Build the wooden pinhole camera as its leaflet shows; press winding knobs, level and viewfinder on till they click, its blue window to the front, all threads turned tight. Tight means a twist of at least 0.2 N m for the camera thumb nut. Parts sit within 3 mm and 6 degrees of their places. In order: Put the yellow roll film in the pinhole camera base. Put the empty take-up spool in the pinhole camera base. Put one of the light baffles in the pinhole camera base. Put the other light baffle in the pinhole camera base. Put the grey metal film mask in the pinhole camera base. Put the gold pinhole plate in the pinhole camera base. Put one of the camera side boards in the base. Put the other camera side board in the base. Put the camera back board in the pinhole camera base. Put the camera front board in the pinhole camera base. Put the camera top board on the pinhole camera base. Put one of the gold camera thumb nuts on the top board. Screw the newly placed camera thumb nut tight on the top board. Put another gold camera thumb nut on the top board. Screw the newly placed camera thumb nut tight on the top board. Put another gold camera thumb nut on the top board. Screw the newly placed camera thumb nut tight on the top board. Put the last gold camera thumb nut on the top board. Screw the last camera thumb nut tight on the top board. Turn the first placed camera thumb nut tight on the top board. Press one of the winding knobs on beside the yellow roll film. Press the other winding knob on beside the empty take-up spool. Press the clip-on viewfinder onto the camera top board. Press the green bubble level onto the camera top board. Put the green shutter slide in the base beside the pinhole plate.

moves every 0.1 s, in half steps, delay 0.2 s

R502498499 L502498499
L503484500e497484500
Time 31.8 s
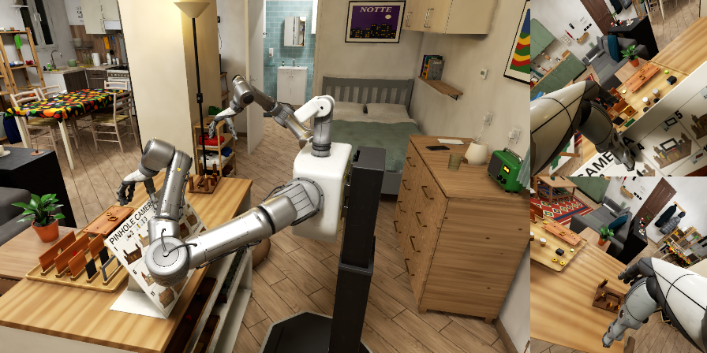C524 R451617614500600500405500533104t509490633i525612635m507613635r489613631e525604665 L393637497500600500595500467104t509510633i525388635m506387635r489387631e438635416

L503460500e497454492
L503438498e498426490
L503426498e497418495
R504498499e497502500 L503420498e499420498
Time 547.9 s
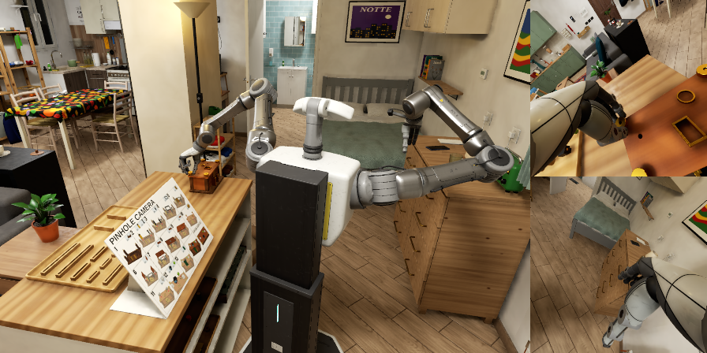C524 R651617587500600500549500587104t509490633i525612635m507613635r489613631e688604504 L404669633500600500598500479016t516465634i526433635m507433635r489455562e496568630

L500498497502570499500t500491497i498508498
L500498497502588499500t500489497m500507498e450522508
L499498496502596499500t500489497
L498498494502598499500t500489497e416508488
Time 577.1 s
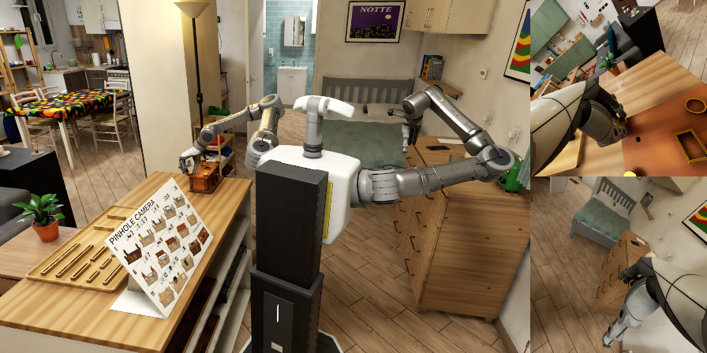C524 R651617587500600500549500587104t509490633i525612635m507613635r489613631e688603504 L404669633500600500600500496015t516465634i527433635m507434635r488453560e507587637

L502502496500540500500t502469487i497519493
L502502496502538499500t502469487
L502502496500540497500t501469487m499514494e467486491
L502500499500540497500t501470487
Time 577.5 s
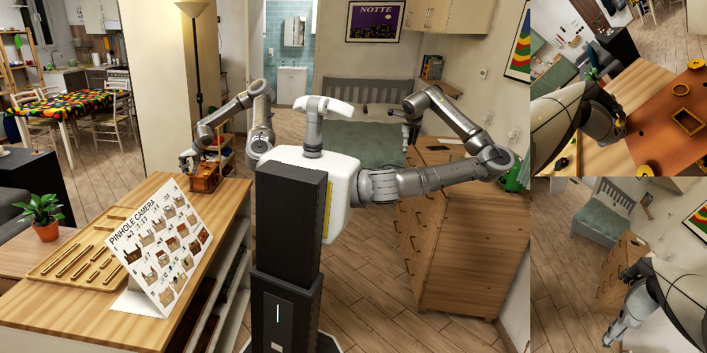C524 R651617587500600500549500587104t509490633i525612635m507613635r489613631e688603504 L403670633499600500595500469015t516464634i526433636m507435635r488453560e494569631

L503500498502540499500t501470487
L502500496502540499500t501470487
L502500496502540499500t501470487i496520492
L502500496502540499500t501470487
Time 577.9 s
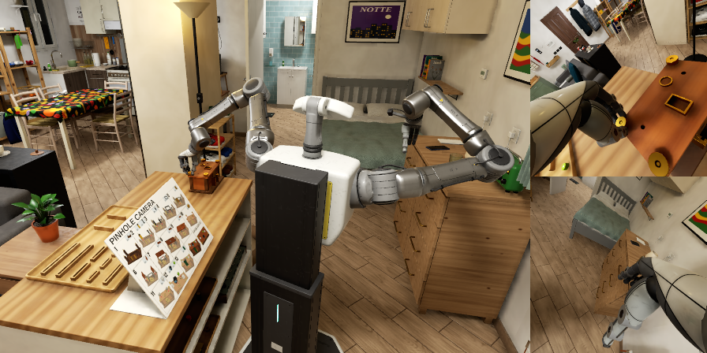C524 R651617587500600500549500587104t509490633i525612635m507613635r489613631e688603504 L403669633500600500583500444014t516464634i526433636m507435635r488453560e489568630

L502500496502542499500t501470487m499513494
L502500496499542498500t501470487e461502496
L502500496499540498500t501470488
L502500496500540497500t501471488
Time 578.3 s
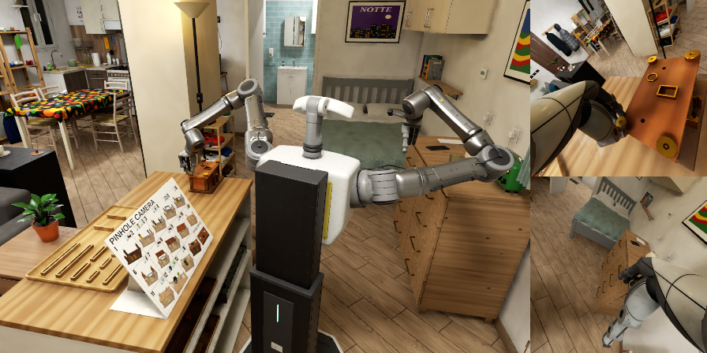C524 R651617587500600500549500587104t509490633i525612635m507613635r489613631e688603504 L403670633499600500564501423014t516464633i525432636m506436634r488453560e482570630

L502500496500542497500t501471488i497521492
L502500496502542499500t500471488
L502500496500534500500t500471488m500512495
L503500498499524498500t500471488
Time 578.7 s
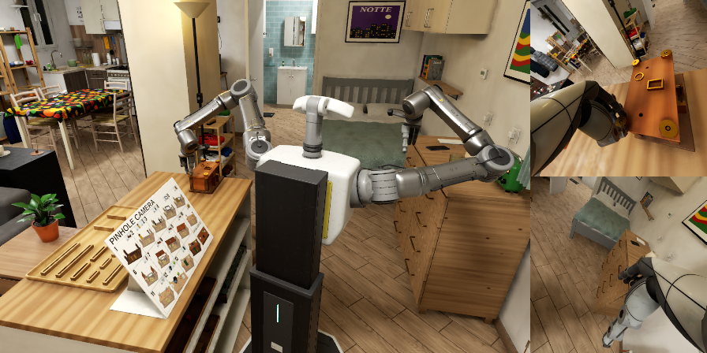C524 R650617587500600500549500587104t509490633i525612635m507613635r489613631e688603504 L403670632500600500541500409013t516464633i526432636m506436634r488453560e475570629

L503500498499518498500t500471488
L502500496500516497500t500471488
L502500496502516499500t500471488
L503500498500516500500t500471487m501511495
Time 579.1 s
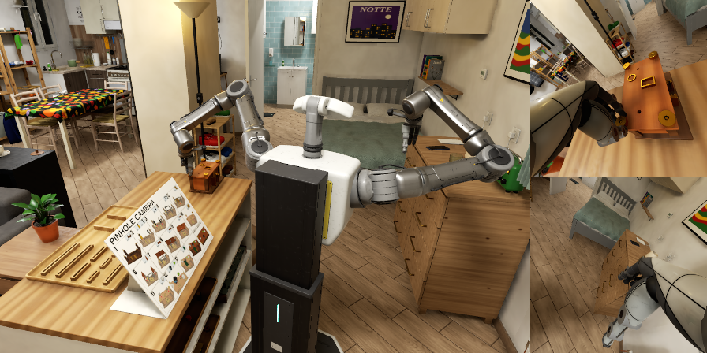C524 R651617587500600500549500587104t509490633i525612635m507613635r489613631e688603504 L403670632500600500526500404013t516464633i527432636m505436634r488453560e470570628

L503500498499522498500t500471487i495522491
L503500498499532498500t500471488m501509496
L503500498499538498500t500471487m500507497e472502491
L502500496499540498500t500471487m500505497
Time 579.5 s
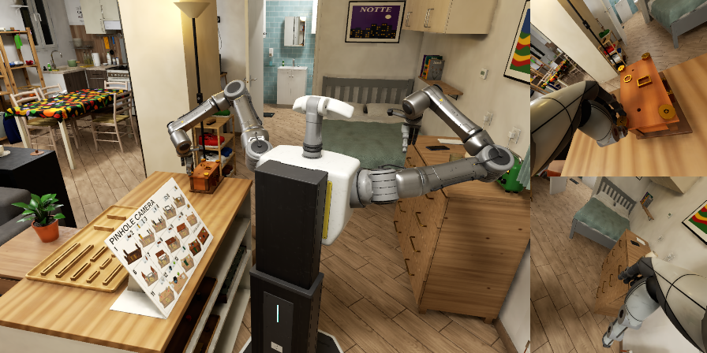C524 R650617587500600500549500587104t509490633i525612635m507613635r489613631e688603504 L403670632500600500514500401012t516464633i526432636m506439634r488453560e467571628

L502498496499540498500t499471487i497521492m500504498
L504498495500540500500t499471488
L505500497500540500500t499472488
L505500497499540498500t499472488m500502499
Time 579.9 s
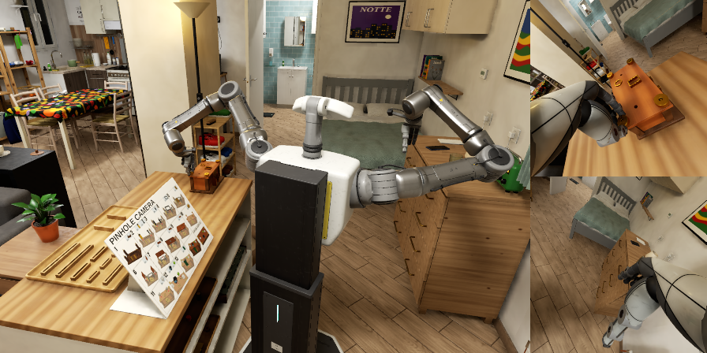C524 R650617587500600500549500587104t509490633i525612635m507613635r489613631e688603504 L403670632500600500486500401010t517462633i525430636m506441633r488453560e461571626

L505500497499534498500t499472488m500501499
L504500495499524498500t498472488i497526490m500499500
L504500495498518501500t499473489m500507496
L504498495498516501500t499474489
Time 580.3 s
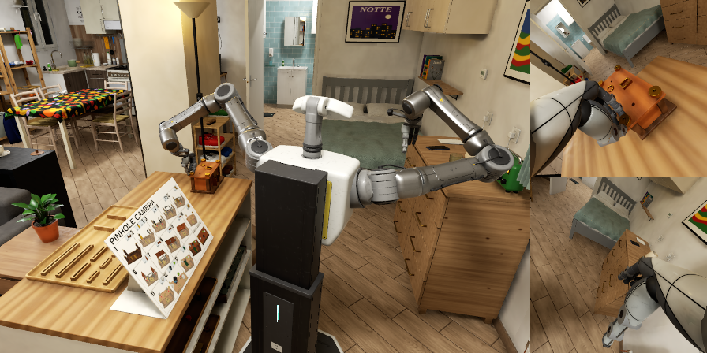C524 R650617587500600500549500587104t509490633i525612635m507613635r489613631e688603504 L403670633500600501463501407008t517461633i526431636m506443632r488453560e457573625

L504498495497514500500t499475489i494523492
L503500493499514498500t499475489i494524491m500501500
L501500494499520498500t499474489i494525490m500501500
L501500494500530500500t499474489i495526490
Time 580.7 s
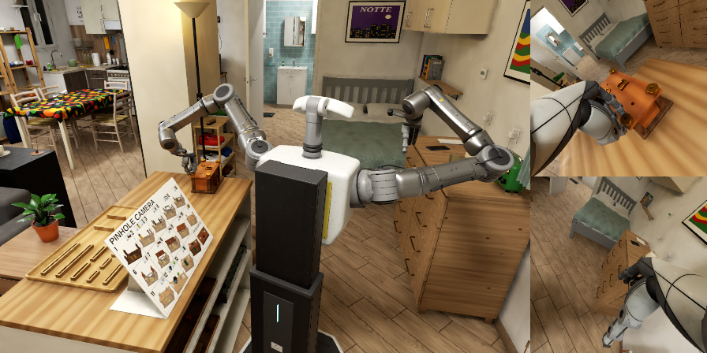C524 R651617587500600500549500587104t509490633i525612635m507613635r489613631e688603504 L403670633500600500454500411003t517460633i526431636m506450628r488453560e455574625

L501500494498536501500t499474489m499502500
L499500496498540501500t498474489i499527490
L499500496497540500500t498475489i500528489
L499498491497540500500t502476489i498519493m500502499
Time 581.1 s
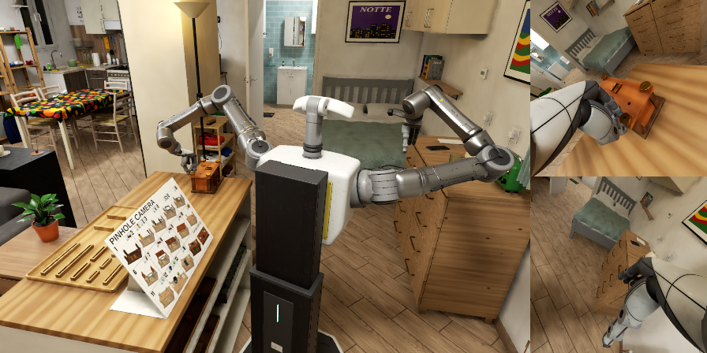C524 R651617587500600500549500587104t509490633i525612635m507613635r489613631e688603504 L403670633500600501436501423002t517459633i522431636m506450629r488453560e453576624

L500496493498538501500t501481491i494512496m500503499
L499496491500538500500t501484492m500503499
L499498496500532500500t497513506i499499500m501492506r501504511
Lt498510506m501494506
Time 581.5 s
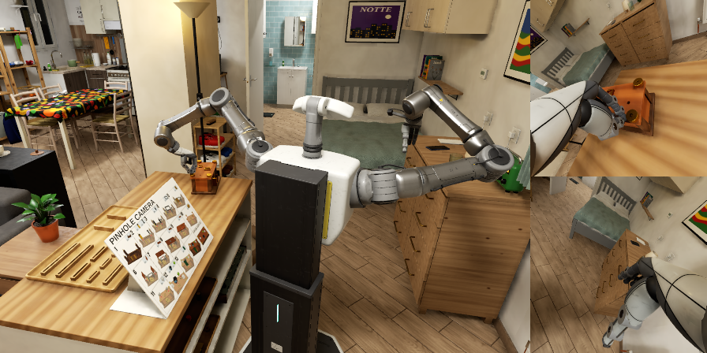C524 R651617587500600500549500587104t509490633i525612635m507613635r489613631e688603504 L403670632500600500418500443000t520445629i526440635m505451629r488453560e451579625

Lt498508505
Lt499499499i499506498m501499500r500500502
Re497508507 L500496497t500496498i499507499m500501499r500500497e506508501
L500486497t499502499i499503499m500496500r500500497
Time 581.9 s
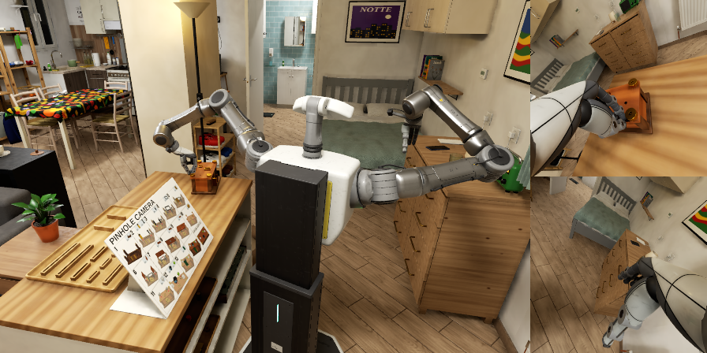C524 R651617587500600500549500587104t509490633i525612635m507613635r489613631e688603504 L403670633500600500412500453000t518452633i526439635m506447634r489457571e450580625

L500474497t497513502i500493500m500486502r500500499
L502464496t496521502i500490500m501481502r500500503
L502466496t497520501i500485500m500482501
L500476497t498512500i500490500
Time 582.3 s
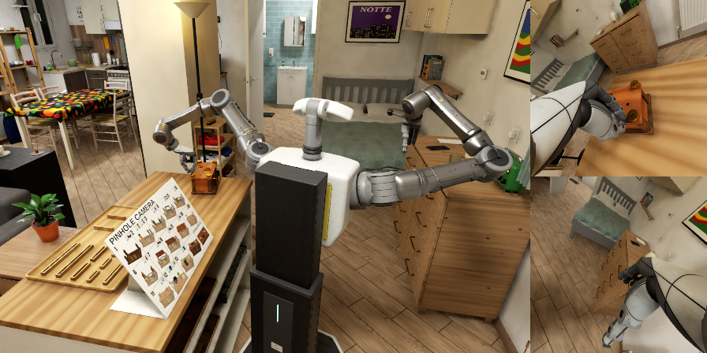C524 R650617587500600500549500587104t509490633i525612635m507613635r489613631e688604504 L403667633500600500412500453005t517458633i525437635m506438635r489457569e451580625

L500488497m500495500
hold
hold
hold
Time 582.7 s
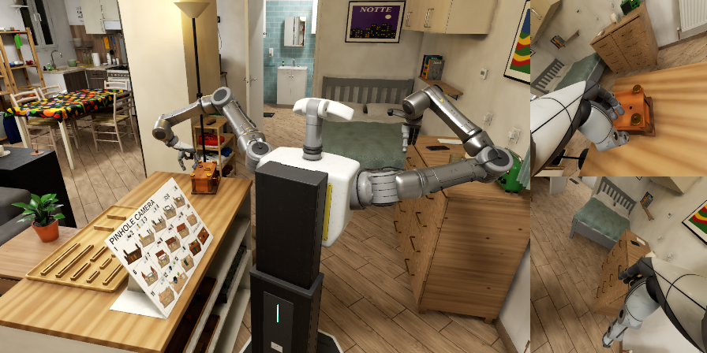C524 R651617587500600500549500587104t509490633i525612635m507613635r489613631e688604504 L403663632500600500412500452034t515474634i525425635m507424635r489457571e453578624

hold
L500498497
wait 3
L513498481i500499500
L523500467t500495499i500501500m500502500r500500499
L523506467t500499500i500501500m500501500r500499500
L516512477t500497500m500501500
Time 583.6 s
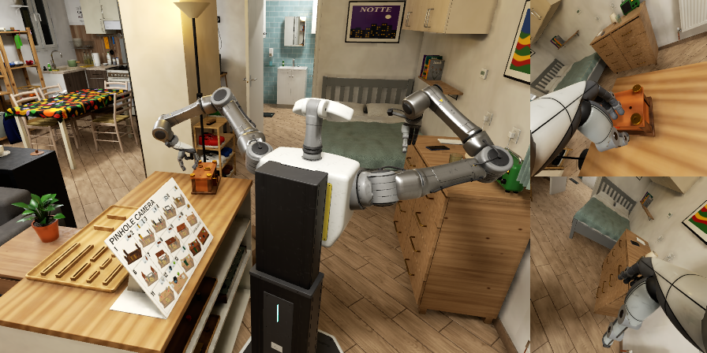C524 R650617587500600500549500587104t509490633i525612635m507613635r489613631e688604504 L403663631500600500412500453034t514475634i525424635m507424635r489457571e453578624

L506512488t500492499i500504500m500504499r500500498
Lt499500500i500500501m500501500r500501500
Lm500499500
Lt499505501i500499500m500498501r500500501
